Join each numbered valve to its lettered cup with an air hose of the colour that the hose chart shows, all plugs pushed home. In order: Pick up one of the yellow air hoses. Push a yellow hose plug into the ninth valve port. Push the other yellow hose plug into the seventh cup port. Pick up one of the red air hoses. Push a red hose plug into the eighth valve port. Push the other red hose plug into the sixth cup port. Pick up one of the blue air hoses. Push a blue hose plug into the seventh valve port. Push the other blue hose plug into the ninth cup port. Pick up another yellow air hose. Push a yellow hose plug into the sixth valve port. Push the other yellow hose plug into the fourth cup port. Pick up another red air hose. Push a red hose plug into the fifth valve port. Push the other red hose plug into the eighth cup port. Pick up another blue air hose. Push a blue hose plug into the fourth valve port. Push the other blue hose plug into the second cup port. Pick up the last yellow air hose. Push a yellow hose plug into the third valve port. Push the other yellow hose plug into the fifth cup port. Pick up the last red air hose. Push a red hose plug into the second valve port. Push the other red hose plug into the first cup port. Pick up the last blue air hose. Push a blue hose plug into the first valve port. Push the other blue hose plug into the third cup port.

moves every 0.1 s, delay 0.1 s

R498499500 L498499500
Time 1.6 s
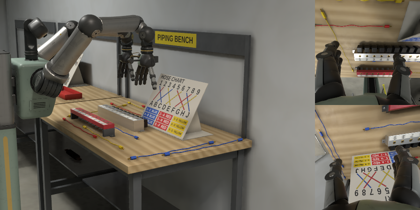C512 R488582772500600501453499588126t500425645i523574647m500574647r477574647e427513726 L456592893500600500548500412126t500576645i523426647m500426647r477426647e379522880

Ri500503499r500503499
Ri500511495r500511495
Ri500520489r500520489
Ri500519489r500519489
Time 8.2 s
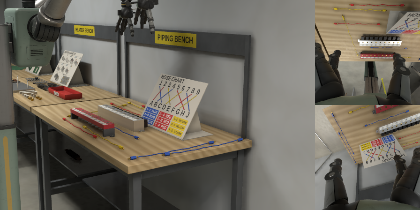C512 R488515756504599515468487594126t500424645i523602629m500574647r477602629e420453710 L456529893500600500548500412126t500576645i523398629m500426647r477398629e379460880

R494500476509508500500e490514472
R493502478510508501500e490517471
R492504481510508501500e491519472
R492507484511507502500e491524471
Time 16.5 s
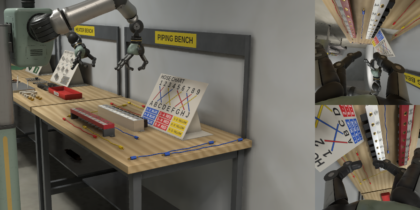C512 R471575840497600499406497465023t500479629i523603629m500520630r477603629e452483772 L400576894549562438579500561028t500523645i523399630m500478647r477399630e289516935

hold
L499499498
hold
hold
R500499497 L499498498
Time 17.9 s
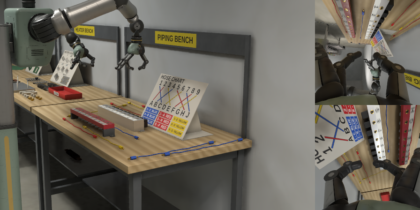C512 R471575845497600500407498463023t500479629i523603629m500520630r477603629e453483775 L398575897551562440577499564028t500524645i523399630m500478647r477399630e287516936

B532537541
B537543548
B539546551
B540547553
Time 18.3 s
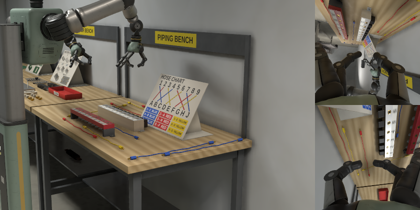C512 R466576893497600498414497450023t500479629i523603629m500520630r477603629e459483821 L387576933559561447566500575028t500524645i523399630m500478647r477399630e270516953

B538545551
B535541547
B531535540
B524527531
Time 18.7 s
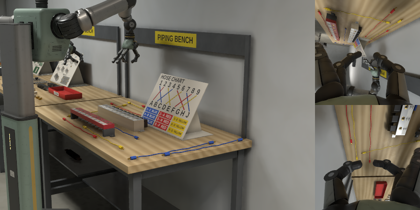C512 R456575930498600498421497439023t500479629i523603629m500520630r477603629e459483854 L372576960565561455556500583028t500524645i523399630m500478647r477399630e255516964

B516518521
L501498494 B507507509
hold
hold
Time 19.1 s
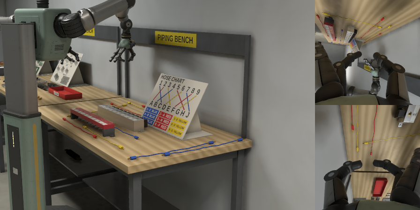C512 R450575945498600498424497435023t500479629i523603629m500520630r477603629e457483873 L365576971568561459552500585028t500524645i523399630m500478647r477399630e246516969

hold
hold
hold
hold
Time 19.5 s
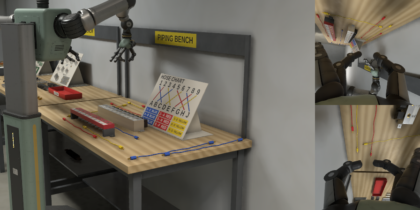C512 R451575944498600498424497435023t500479629i523603629m500520630r477603629e457483873 L366576969567561459552500585028t500524645i523399630m500478647r477399630e247516969

hold
hold
hold
R502505498
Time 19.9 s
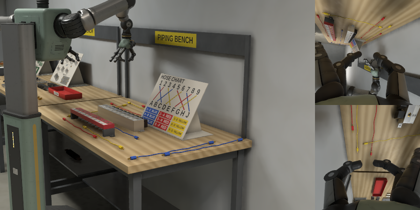C512 R451575944498600498424497435023t500479629i523603629m500520630r477603629e457483873 L366576970567561459552500585028t500524645i523399630m500478647r477399630e247516969

R503513501
R506525502
R510534502
R513544502
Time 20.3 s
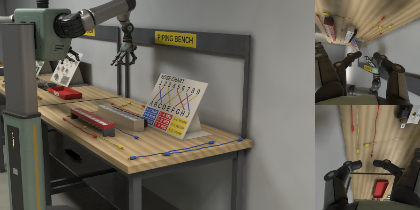C512 R454585945498600498424497435023t500479629i523603629m500520630r477603629e458489876 L365576970568561459552500585028t500524645i523399630m500478647r477399630e247516969

R515549503
R515551503
R515551503
R515550503
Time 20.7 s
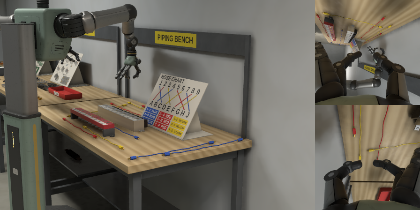C512 R460608948498600498424497435023t500479629i523603629m500520630r477603629e458503881 L366576970567561459552500585028t500524645i523399630m500478647r477399630e247516969

R514550503
R513546503501499499500
R511539502
R508527501
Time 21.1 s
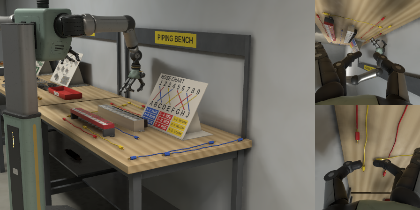C512 R466626950498600498425497434023t500479629i523603629m500520630r477603629e456515885 L366576970567561459552500585028t500524645i523399630m500478647r477399630e247516969

R505516500e494522505
R502506499
hold
R500499498500500500500
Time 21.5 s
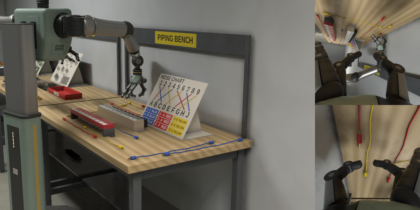C512 R467632950498600498425498434023t500479629i523603629m500520630r477603629e454523887 L366576970567561459552500585028t500524645i523399630m500478647r477399630e247516969

hold
hold
hold
hold
R500504497500502500500t500502500m500499500
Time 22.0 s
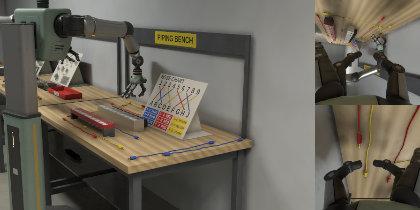C512 R467632950498600498425497434023t500479629i523603629m500520630r477603629e454524887 L366576970567561459552500585028t500524645i523399630m500478647r477399630e247516969

R501510496500504500500t500504498i500497503m500496498r500497503
R501518494500506500500t500501500i500499500m500499500r500499500
R501523492501507500500t500502499i500498502m500497499r500498502
R501525491501507500500t500499501i500501499m500500501r500501499
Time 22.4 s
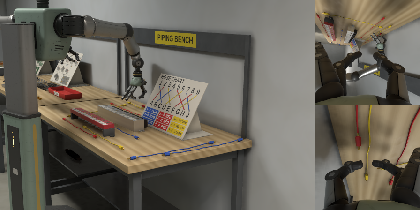C512 R468637949498600498421497438019t500481628i523602630m500518630r477602630e453527887 L366576970567561459552500585028t500524645i523399630m500478647r477399630e247516969

R501523493500506500500i500504497r500504497
R500518496i500503497m500501501r500503497
R499512497t500501500m500499500
R499506498t500505500m500495500
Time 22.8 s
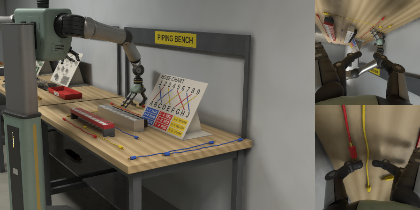C512 R468647947497600498416497445019t500480629i523602630m500518630r477602630e451535887 L366576970567561459552500585028t500524645i523399630m500478647r477399630e247516969

R501504497
Rm500495500
Rt500503501m500495500
hold
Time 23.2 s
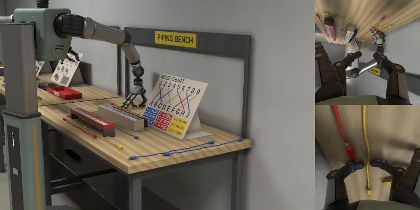C512 R468649947498600499416498445011t500485628i523603629m500513630r477603629e451536887 L365576970568561459552500585028t500524645i523399630m500478647r477399630e247516969

Rt500503501m500496501
Rt500503501m500496501
Rt500503501m500495501
R499503497t500503500m500495500
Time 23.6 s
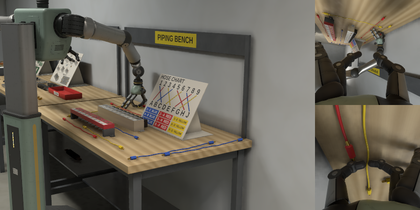C512 R469649947498600499416498445003t500487628i523603629m500508630r477603629e451536887 L365576970568561459552500585028t500524645i523399630m500478647r477399630e247516969

Rt500504500m500495500
Rm500495500
Rt500499500m500499500
R499501497t500502499i500498502m500496498r500498502
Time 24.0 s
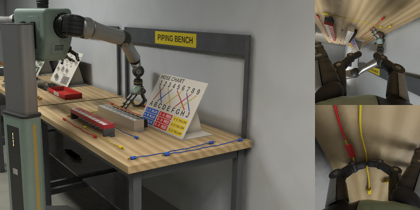C512 R468648947498600499416498445000t500489629i523603629m500505631r477603629e450536887 L365576970568561459552500585028t500524645i523399630m500478647r477399630e247516969

R499497497t500504498i500494505m500493496r500494505
R500487496
R502475495501501499500t500503499i500494505m500494497r500494505
R503464492502501498500t500503498i500494505r500494505
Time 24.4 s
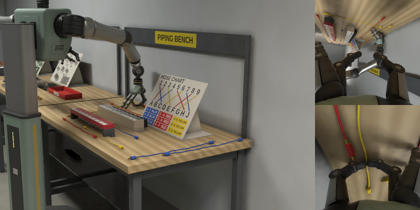C512 R468647947498600498416497445000t500489629i523598633m500505631r477598633e452534886 L366576970567561459552500585028t500524645i523399630m500478647r477399630e247516969

R505456490502500498500i500494505m500494496r500494505
R506451489501500498500t500504498i500493505m500493496r500493505
R507450488501500498500
R509450485502500497500e516464477
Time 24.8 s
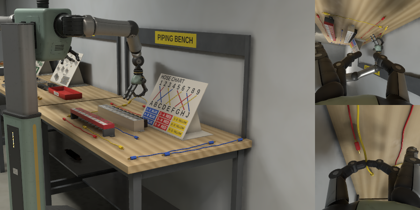C512 R470629943501600501416502446000t500489629i523592638m500505631r477592638e462520877 L366576970568561459552500585028t500524645i523399630m500478647r477399630e247516969

R511452480502500497500i500497502r500497502e515464473
R513455475503500496500i500496502r500496502
R516457471503500495500
R518460468503499495500
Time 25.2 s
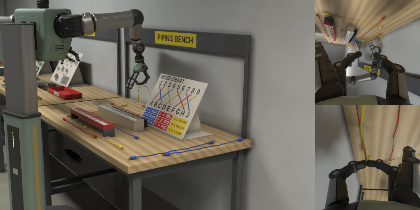C512 R476606934508600506416510446000t500489629i523586642m500505631r477586642e471502860 L366576970567561459552500585028t500524645i523399630m500478647r477399630e247516969

R519464466503498495500i500496502r500497502
R520468463503497496500i500496502r500496502
R521472460503495496500i500496502
R521475457502494496500i500497501r500499500
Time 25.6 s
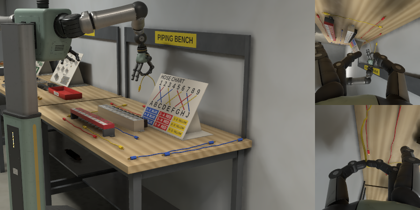C512 R484592922514598511419518444000t500489629i523582643m500505631r477583643e475496844 L366576970568561459552500585028t500524645i523399630m500478647r477399630e247516969

R522477456502494496500r500498500e502492449
R522479455503493496500i500498501r500498501
R522480455504492496500i500498501r500497501
R520483459504492496500
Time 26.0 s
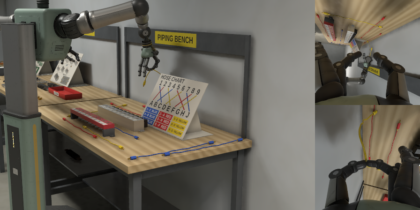C512 R493582903519597517426525437000t500489629i523579645m500505631r477579644e476493820 L366576970567561459552500585028t500524645i523399630m500478647r477399630e247516969

R516486465503492496500
R512490475503494496500
R507494485502496498500
R503497493
